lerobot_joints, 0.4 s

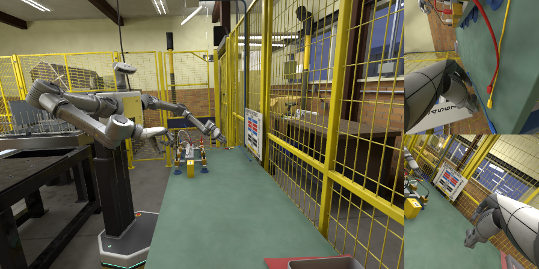R joints 45 104 -76 103 20 30 64, 580 -471 1113, 36 31 -88, 67 57 48, 12, tips 16 30 123, 18 71 124, 7 47 81, -11 43 72. L joints 38 70 -70 81 3 20 3, 713 398 910, 79 1 -61, -4 100 -3, 12, tips 16 -31 122, 18 -71 123, 7 -47 80, -11 -44 71. Torso joints 790. Base. Camera 945 -1265 1369, -25 94 -22, 97 25 -4
{"right_j1.pos": 44.9, "right_j2.pos": 104.4, "right_j3.pos": -76.3, "right_j4.pos": 103.5, "right_j5.pos": 19.7, "right_j6.pos": 29.5, "right_j7.pos": 63.7, "right_grip.pos": 12, "right_thumb_x.pos": 16.3, "right_thumb_y.pos": 30.4, "right_thumb_z.pos": 122.5, "right_index_x.pos": 18.0, "right_index_y.pos": 71.2, "right_index_z.pos": 123.9, "right_middle_x.pos": 6.6, "right_middle_y.pos": 46.9, "right_middle_z.pos": 80.7, "right_ring_x.pos": -10.9, "right_ring_y.pos": 43.2, "right_ring_z.pos": 71.9, "left_j1.pos": 38.4, "left_j2.pos": 69.8, "left_j3.pos": -70.4, "left_j4.pos": 80.9, "left_j5.pos": 3.0, "left_j6.pos": 19.6, "left_j7.pos": 2.7, "left_grip.pos": 12, "left_thumb_x.pos": 16.4, "left_thumb_y.pos": -30.8, "left_thumb_z.pos": 122.3, "left_index_x.pos": 17.9, "left_index_y.pos": -71.0, "left_index_z.pos": 123.3, "left_middle_x.pos": 7.0, "left_middle_y.pos": -46.9, "left_middle_z.pos": 80.4, "left_ring_x.pos": -11.0, "left_ring_y.pos": -43.8, "left_ring_z.pos": 70.9, "t1.pos": 789.6, "forward.pos": 0.0, "left.pos": 0.0, "turn_left.pos": 0.0}

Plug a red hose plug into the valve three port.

{"right_j1.pos": 44.9, "right_j2.pos": 104.5, "right_j3.pos": -76.3, "right_j4.pos": 103.6, "right_j5.pos": 19.8, "right_j6.pos": 29.6, "right_j7.pos": 63.6, "right_grip.pos": 12, "right_thumb_x.pos": 16.3, "right_thumb_y.pos": 30.5, "right_thumb_z.pos": 122.6, "right_index_x.pos": 17.6, "right_index_y.pos": 71.2, "right_index_z.pos": 123.9, "right_middle_x.pos": 6.6, "right_middle_y.pos": 47.0, "right_middle_z.pos": 81.0, "right_ring_x.pos": -10.9, "right_ring_y.pos": 43.2, "right_ring_z.pos": 72.1, "left_j1.pos": 38.6, "left_j2.pos": 63.8, "left_j3.pos": -72.5, "left_j4.pos": 71.8, "left_j5.pos": 2.9, "left_j6.pos": 24.4, "left_j7.pos": 0.2, "left_grip.pos": 11, "left_thumb_x.pos": 16.0, "left_thumb_y.pos": -30.6, "left_thumb_z.pos": 121.9, "left_index_x.pos": 17.8, "left_index_y.pos": -71.0, "left_index_z.pos": 123.1, "left_middle_x.pos": 7.0, "left_middle_y.pos": -46.4, "left_middle_z.pos": 80.1, "left_ring_x.pos": -11.0, "left_ring_y.pos": -43.8, "left_ring_z.pos": 70.2, "t1.pos": 789.6, "forward.pos": 0.0, "left.pos": 0.1, "turn_left.pos": 0.0}
